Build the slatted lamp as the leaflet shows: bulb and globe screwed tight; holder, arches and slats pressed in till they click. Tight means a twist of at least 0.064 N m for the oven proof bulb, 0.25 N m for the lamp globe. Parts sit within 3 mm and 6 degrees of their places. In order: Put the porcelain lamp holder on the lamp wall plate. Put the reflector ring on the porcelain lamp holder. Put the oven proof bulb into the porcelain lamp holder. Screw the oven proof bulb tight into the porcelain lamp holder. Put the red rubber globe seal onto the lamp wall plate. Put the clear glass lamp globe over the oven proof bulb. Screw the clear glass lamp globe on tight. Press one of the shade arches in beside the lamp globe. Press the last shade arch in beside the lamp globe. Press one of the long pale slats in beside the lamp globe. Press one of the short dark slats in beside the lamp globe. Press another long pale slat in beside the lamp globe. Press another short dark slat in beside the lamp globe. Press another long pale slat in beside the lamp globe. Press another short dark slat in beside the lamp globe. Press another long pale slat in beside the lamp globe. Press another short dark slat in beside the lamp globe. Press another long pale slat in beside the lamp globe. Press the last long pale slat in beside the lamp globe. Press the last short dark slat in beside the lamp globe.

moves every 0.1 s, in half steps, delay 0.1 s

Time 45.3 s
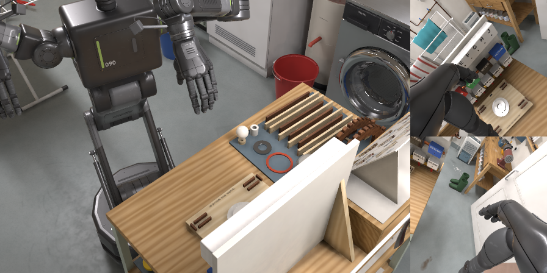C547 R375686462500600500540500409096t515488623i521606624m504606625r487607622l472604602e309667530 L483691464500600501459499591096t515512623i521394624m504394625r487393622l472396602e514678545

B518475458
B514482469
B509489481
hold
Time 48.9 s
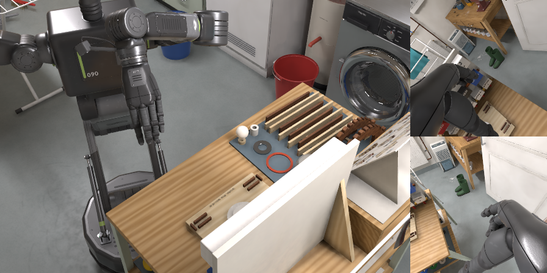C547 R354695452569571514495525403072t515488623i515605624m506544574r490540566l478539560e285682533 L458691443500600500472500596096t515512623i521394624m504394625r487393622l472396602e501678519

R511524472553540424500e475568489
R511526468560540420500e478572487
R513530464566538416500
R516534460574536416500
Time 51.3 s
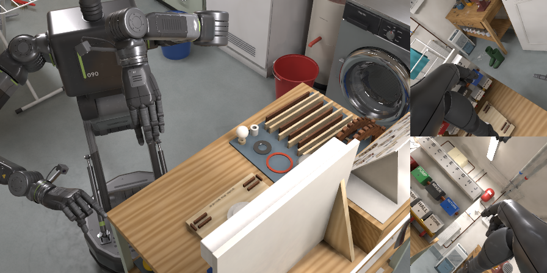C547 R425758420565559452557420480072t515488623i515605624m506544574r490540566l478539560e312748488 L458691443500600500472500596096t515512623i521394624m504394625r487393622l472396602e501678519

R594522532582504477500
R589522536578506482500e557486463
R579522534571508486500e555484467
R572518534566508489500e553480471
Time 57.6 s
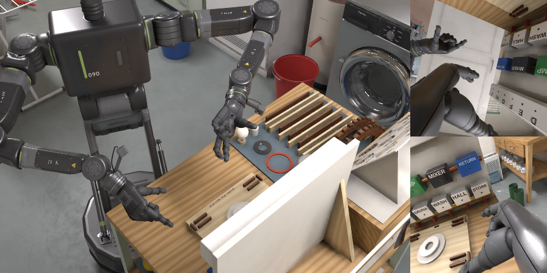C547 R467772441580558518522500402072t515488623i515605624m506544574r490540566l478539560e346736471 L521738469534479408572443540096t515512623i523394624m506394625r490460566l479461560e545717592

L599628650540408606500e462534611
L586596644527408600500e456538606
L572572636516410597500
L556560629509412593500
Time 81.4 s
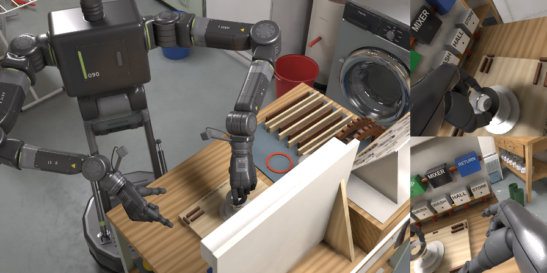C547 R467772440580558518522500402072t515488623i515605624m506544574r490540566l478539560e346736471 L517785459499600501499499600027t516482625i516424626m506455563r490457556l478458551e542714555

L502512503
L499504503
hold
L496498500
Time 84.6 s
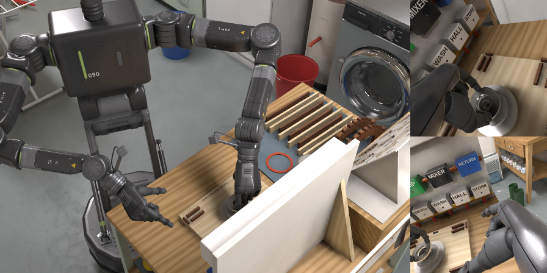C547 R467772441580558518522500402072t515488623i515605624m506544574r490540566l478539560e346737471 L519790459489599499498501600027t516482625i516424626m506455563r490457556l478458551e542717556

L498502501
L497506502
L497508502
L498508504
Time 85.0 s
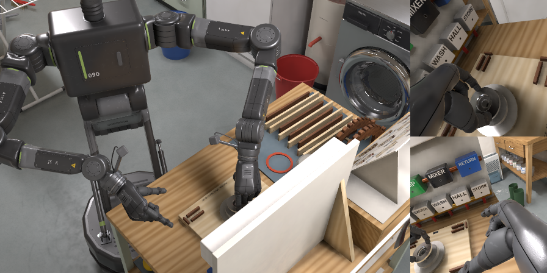C547 R467772441580558518522500402072t515488623i515605624m506544574r490540566l478539560e346737471 L519791459489599499499501600027t516482625i516424626m506455563r490457556l478458551e542717556

L498508504
L498506501
L498506501
L498506501
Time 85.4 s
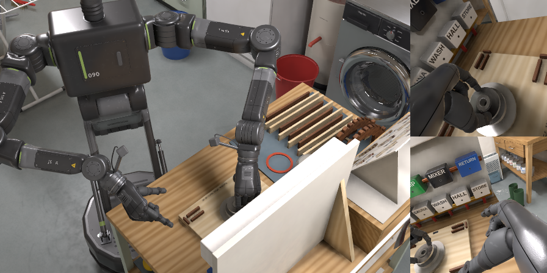C547 R467772441580558518522500402072t515488623i515605624m506544574r490540566l478539560e346737471 L519793459489599499499501600027t516482625i516424626m506455563r490457556l478458551e542718555

L498508501
L497508499
L498508501
L497506502
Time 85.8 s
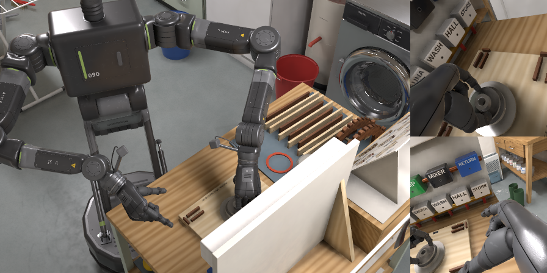C547 R467772441580558518522500402072t515488623i515605624m506544574r490540566l478539560e346737471 L519795459489599499499501600027t516482625i516424626m506455563r490457556l478458551e542719555

hold
hold
hold
L498498501
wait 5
L498498501500500500500
hold
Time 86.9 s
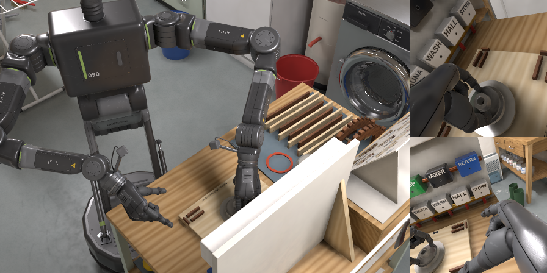C547 R467772441580558518522500402072t515488623i515605624m506544574r490540566l478539560e346737471 L519796459489599499499501600027t516482625i516424626m506455563r490457556l478458551e542719554

hold
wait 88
Rt500503501i500492502
Rt500508502i500486502 L497496502t501480495i501520495m500500502r500501502l501501501
Rt500511501i500484501 Lt500494499i500506499m500501507r500501504l501501503
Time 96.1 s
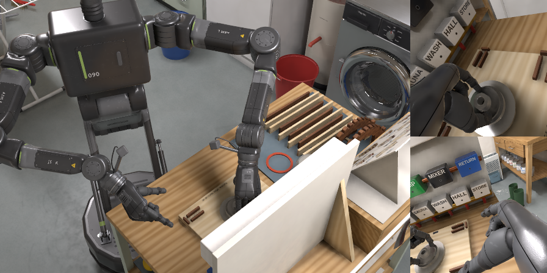C547 R467772441580558518522500402070t515488623i515603624m506544574r490540566l478539560e346737471 L519796459489599499499500600027t516482625i516424626m506455563r490457556l478458551e542719554

Rt500512500i500488500 L497494502t499505500i499496500m500501507r500502508l501502507
Rt500510500i500490500 L497492502t499506500i499494500m500500506
Rt500511500i500495500 L497486502t499507500m500500505r500501505l500501504
Rt500512500i500496500 L497466507500496500500t500503500i500497500m500500504
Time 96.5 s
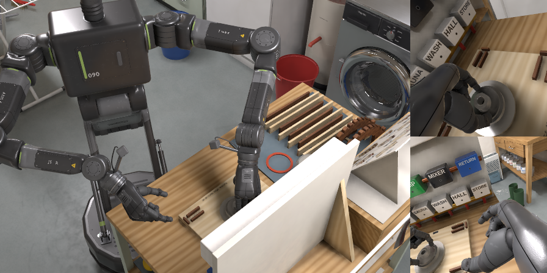C547 R467772441580558518522500402047t515503624i515585626m506544574r490540566l478539560e346737471 L519796459489599499499500600031t515485625i515421625m506456570r490459563l479460557e542719555

Rt500510500i500495500 L496444516502488499500r500500502l500500501
Ri501490499m500500499r500500499l501500499 L498448543503466498500
Rt500499500i500499500m500499500r501500500l501500500 L500468570503446498500e514486555
Rt500502500i500497500r500500501 L503488582503436498500l500501501e510498557
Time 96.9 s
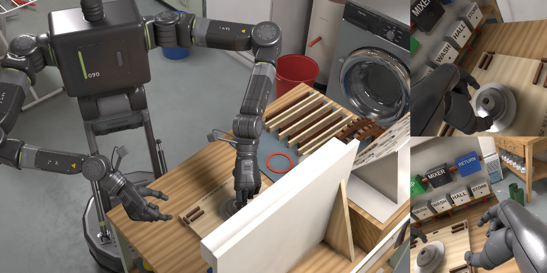C547 R467772440580558518522500402031t515515625i515577625m506544574r490540566l479539560e346736471 L519788462490599499489499599036t515488625i515418625m506456574r490460566l478460559e543716559

Rt500501500i500503501m500500501r500500501 L504492581502434499500e510500548
Ri500501500 L506494580503432498500
R501500502500502500500 L507492582504432500500
R521508515500510496500 L509492585506432499500
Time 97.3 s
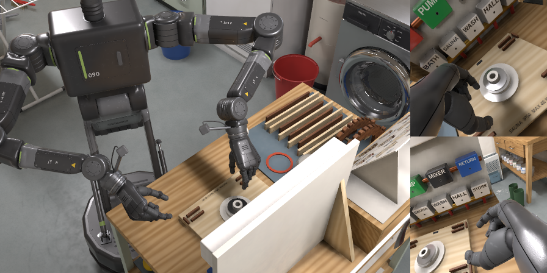C547 R467772441580558518522500402030t515515625i515578626m506543574r490540566l479539560e346737471 L520786478491600496448499585036t515488625i515418625m506456574r490460566l478461560e545716570

R545518532500520493500 L510492587506432499500
R573528548500530488500e577598528 L510492587506432499500
R587532553499538487500e603602541 L509492585506432499500
R600536554500540484500e622596553 L505492583506432499500
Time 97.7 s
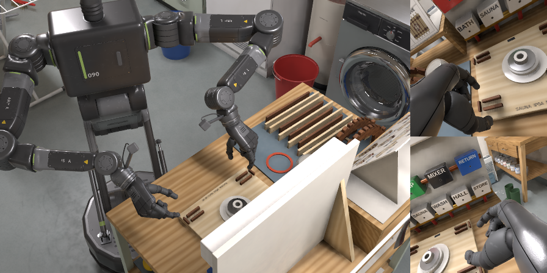C547 R475775445583555509511500401031t515515625i515578625m506544575r490540566l479539560e354748473 L523785495494600495415497553036t515488625i515418625m506456574r490460566l478461560e546717575

R604538550501536486500e630578562 L500492582508432498500
R605540551500526488500e629556565 L498492583508432498500
R601540552500518493500e621536565 L498492583506432499500
R580534545498510497500e596520555 L502492585506432499500
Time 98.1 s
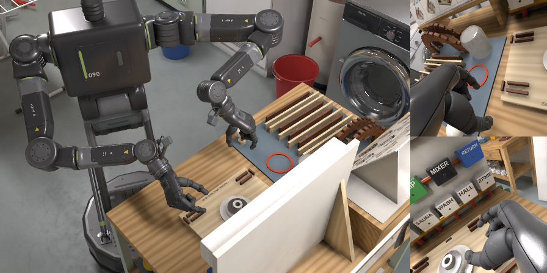C547 R495783454588547490488500401031t515515625i515578625m506544575r490540566l479539560e378763484 L524783511497600496401497510036t515488625i515418625m506456574r490460566l478461560e546717576

R560526534e570508542 L505492586506432499500
R529514518 L506496585506432499500
R510504508 L503502580506436499500
L500518563507450500500
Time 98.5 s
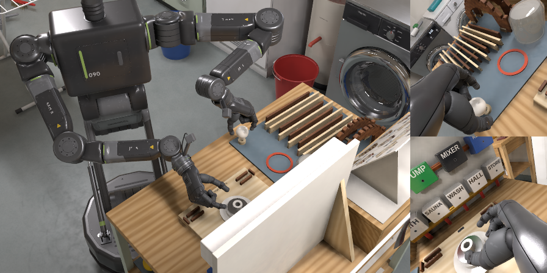C547 R508789461588546485484499401031t515515625i515578625m506544575r490540566l479539560e392766492 L525782527500600497406498465036t515488625i515418625m506456574r490460566l478461560e546718580

L499532540505468501500
L498528520503484501500
hold
hold
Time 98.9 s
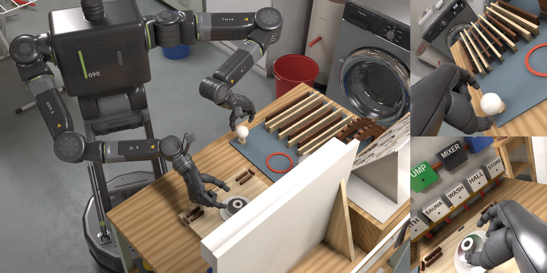C547 R508789461588546485484500401031t515515625i515578625m506544575r490540566l479539560e392766493 L526787537500600499418500442036t515488625i515418625m506456574r490460566l478461560e546720583

L497498499
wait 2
R497498499
R496498498 L497500499
hold
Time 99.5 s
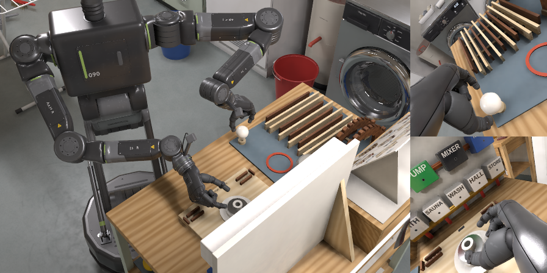C547 R508789461588546485484500401031t515515625i515578625m506544575r490540566l479539560e392766493 L526787537500600499418500442036t515488625i515418625m506456574r490460566l478461560e546720583

hold
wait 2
Lt500502500i501497500m500500504
Lt500510501i503489501m499495522
Lt500518500i505481500m499472543
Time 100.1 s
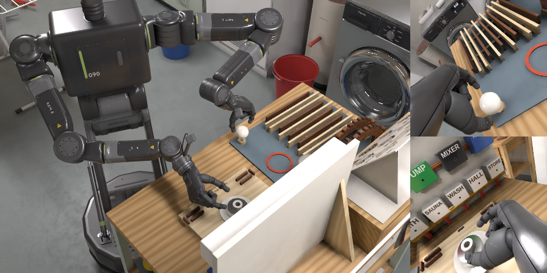C547 R508789460588546485484500401031t515515625i515578625m506544575r490540566l479539560e392766492 L526787536500600499418500442038t515489625i516416626m506457577r490460566l478461560e546720582

Lt500520498i506481498m500449543
Lt500514498i506488498m501446526
Lm502464507
L497498499m501484500
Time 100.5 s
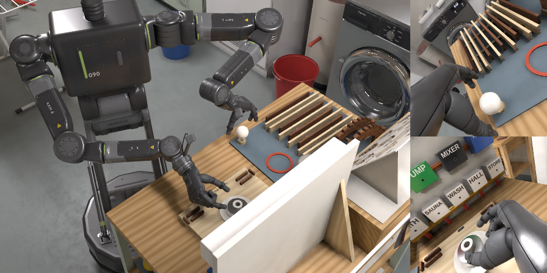C547 R508789460588546485484500401031t515515625i515578625m506544575r490540566l479539560e392766492 L526787536500600499418500442096t515511623i523394624m506403626r490460566l478461560e546720582

hold
R500500500 Lt500493502i500503501m500502500
R510508501 L500504500t500488501i500508501m500509500
R523518503502502499500 L502510499t500485501i500511501m500511500
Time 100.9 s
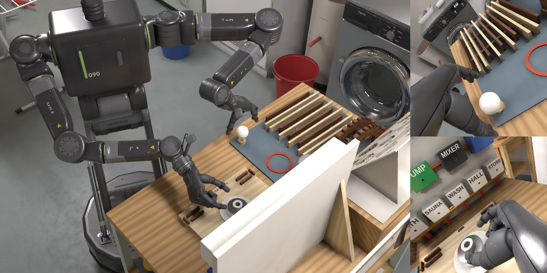C547 R509789460588546485484500401031t515515625i515578625m506544575r490540566l479539560e392766492 L526787536500600499418500442096t515508624i524396625m506396626r490460566l478461560e546720582

R529524501 L503518498t500489500i500512500m500511500
R527522498 L502520496t500492500i500511500m500512500
R521518497 L499524498i500504500m500505500
R518514499 L497522499i500504500m500505500
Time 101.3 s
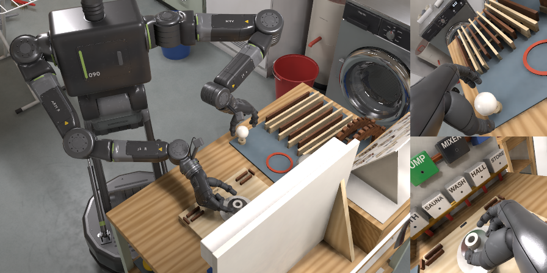C547 R514794460588546485483500401031t515515625i515578625m506544575r490540566l479539560e398766497 L527791536500600499418500442067t515494625i524412626m506411626r490460566l478461560e546720581

R512508500 L497514499t500496500i500501500m500501500r500500499l501500499
Lt501487499i500506500m500506499r500500497l501499498
Lt500500499i500501500m500501500r501500500l501500500
Lt500504500i500501500r500500501l500500501
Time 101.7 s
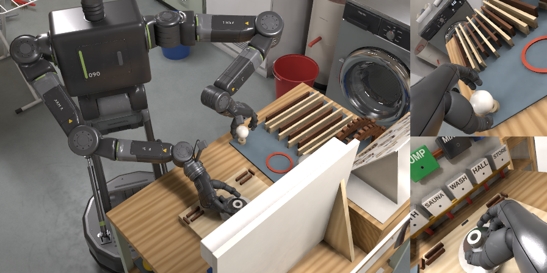C547 R517796460588545485483500401031t515515625i515578625m506544575r490540566l479539560e401766499 L527794536500600499418500442055t516485624i524416626m506416625r490460565l479461559e546721580

Li500499500m500499500l500500501
Rt500505500i500495500 L498498501t500495500i500504500m500505500
Lt500495500
Rt500505500i500495500 Lt500495500i500504500m500505500
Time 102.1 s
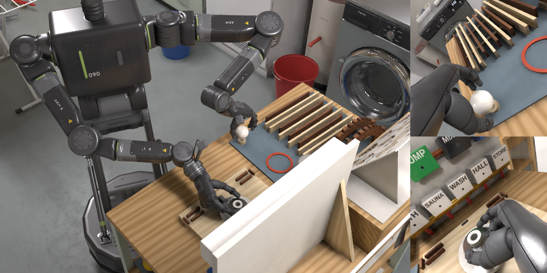C547 R517796460588546485483500401027t515518625i515576625m506544575r490540566l479539560e401766499 L527794536500600499418500442056t515488624i524417626m506417625r490460566l479461560e546721580

Rt500505500i500495500 Lt500496500i500505500m500505500
Rt500505500i500495500 Li500505500m500505500
Rt500505500i500495500 Lt500496500i500505500m500505500
Rt500505500i500495500 Lt500496500i500506500m500505500
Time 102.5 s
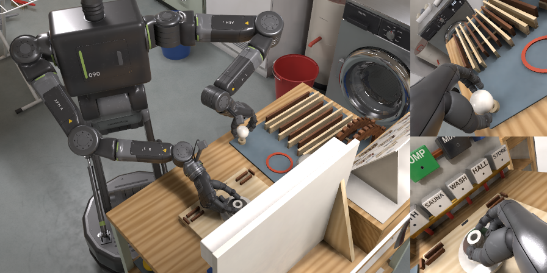C547 R517796460588546485483500401018t515524625i515570626m506544575r490540566l479539560e401766499 L527794536500600499418500442045t515483624i524423626m506424625r490460566l479461560e546721580

Rt500505500i500499500 Lt500496500i500506500m500505500
Rt500505500 Lt500501500i500506500m500500499
Rt500503499i500495499 Lt500495499i500502499m500502499
Rt500510497i501487497m500500498r500500498l500500498 Lt501486498i499504499m500505499r500500497l500500498
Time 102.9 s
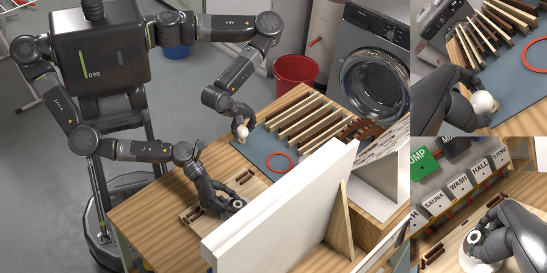C547 R517796460588546485483500401014t515528625i515569626m506544575r490540566l479539560e401766499 L527794536500600499418500442041t515484625i524428626m506426625r490460566l479461560e546721580

Rt501517494i502480494m500500497r500500497l500500497 Lt501480496i499506498m500508498
Rt502520494i503478493m500500497r500500497 L497484495t501485497m500507498r500500497l501500497
Rm500500497r500500497l501500497 L497460488500498500500i499508499m500508498r500500497e501486497
Rm500500497r500500497 L496448465500490500500m500509498l501499497e501478474
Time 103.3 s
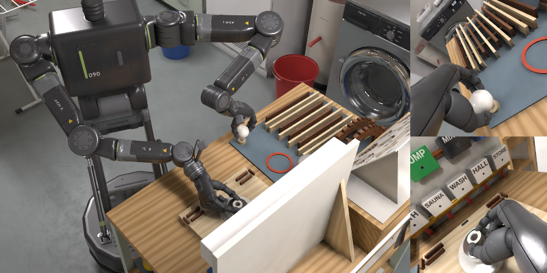C547 R517796460588546485483500402011t515529624i515567625m506544572r490540563l479539557e401766499 L527793535500600499419500442039t515480624i524427625m506427625r490460563l479461557e546721580

Rm500500497r500500497l501501498 L492456432500480500500t501484497i499509499r500500497
Rm500500497r500500497l500500498 L488470409500474500500t501482496i499509498m500509497r500500497l500500498
L487478401500474500500l500500498e485504404
Rm500500497r500501497l500500498e503496498 L492484412500478500500t501480496i499510498m499510497r500499497l500500498e483512421
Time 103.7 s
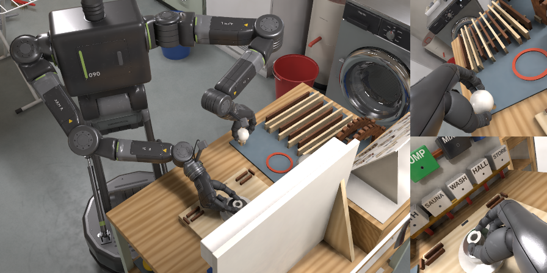C547 R517796460588546485483500401011t515529624i515567625m507544568r490540560l479540554e401766499 L525785522500600499427500432038t515481624i524428626m506427625r490460559l479460554e545717569

R497500502 L496492446500486500500t501479496l500499498e490514457
R498502504m500500497l500501498 L499496482e496508486
Lm500510497r500499499l500499499e500498500
Rm500501498r499501499l500501499
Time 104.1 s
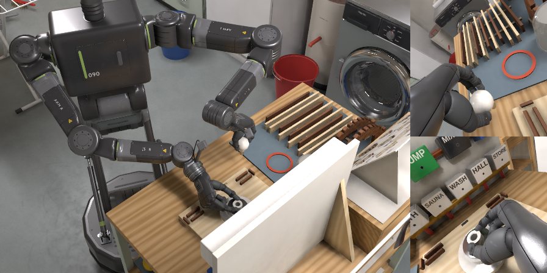C547 R517796460588545485483500401011t516529624i515567625m507544564r490541557l479540552e401765499 L525783512500600500433500426038t515481624i524428626m506427625r490459557l478459552e543719558

hold
R498500501 Lr499499499l500499499
Rt500519493r500502499l500501499
hold
hold
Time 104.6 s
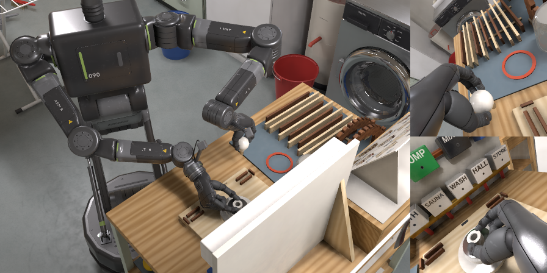C547 R517796460588545485483500401012t516529624i515567625m507545563r490543556l478542551e401766498 L525784512500600500433500426038t515481624i524428626m506427625r490458556l478458551e543719558

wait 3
L493486476500504500500
L489476446500510500500e486480457
Re503494505 L485466413500516500500e471454429
L484462395500516500500e459432415
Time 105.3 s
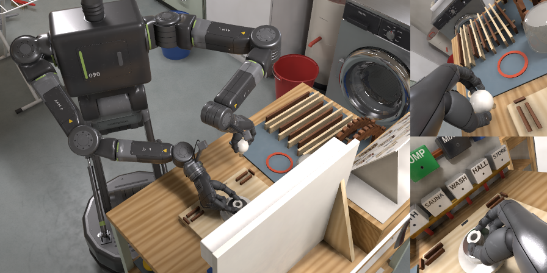C547 R517796460588545485483500402012t516529624i515567625m507545563r490543556l478542550e401765499 L524781506500600500430500429038t515481624i524428626m506427625r490458556l478458551e542718554

Re501502502 L484464388500508500500e446430406
L484466388500496500500e437444407
L485474393500482500500e429456408
L484486400499470498500e424484408
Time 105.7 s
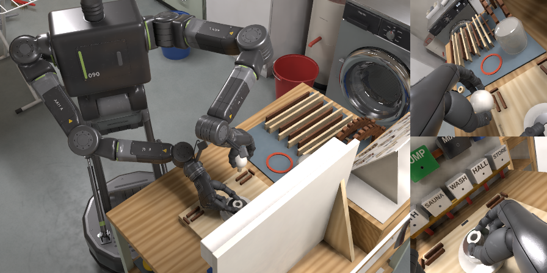C547 R517796460588545485483500401012t516529624i515566625m507545563r490543556l478542550e401765499 L521775484499600500428500431038t515481624i524428626m506427625r490458556l478458551e532705536

L485492409497462499500
L485500420497460499500
L489508430497462499500
L490512441499468498500
